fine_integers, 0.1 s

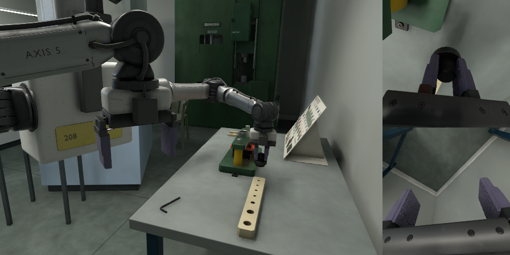R 504 -126 1139, 0 0 -100, 30 96 0, 94. L 385 524 923, -1 0 -100, 85 52 -1, 24. Base. Camera 842 -364 1288, -66 71 -26, 73 68 1
50394,-12557,113864,4708,31040,-5,9400,38485,52370,92273,-15371,-27324,36,2450,0,0,0

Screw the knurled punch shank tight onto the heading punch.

50362,-12516,113870,4709,31043,-6,9400,36913,53616,96427,-13024,-28511,47,0,3,0,-2
